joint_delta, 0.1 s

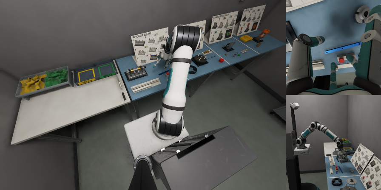R joints 32 41 84 5 48 121, 619 -329 110, 14 -1 -99, -91 -41 -13, 84, tips 0 -50 147, 111 -36 131, 29 41 146, -30 40 146, -108 -35 134. Torso joints 674. Base. Camera 4 159 783, 46 -20 -87, -39 -92 0

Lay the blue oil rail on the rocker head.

R501528463472534572501t500500500i502499498m500500500r500500500l496499496 B500500500
